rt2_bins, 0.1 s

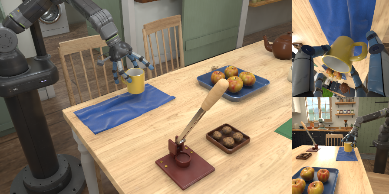R 519 396 120, 37 29 -88, -60 80 0, 70, tips 0 -45 146, 91 0 145, 0 41 146, -91 0 145. Camera 1381 -106 603, -72 47 -51, 56 82 -4

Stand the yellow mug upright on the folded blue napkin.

0 129 121 123 128 128 126 162 128 128 128 128 128 128 128 128 128 128 128 128
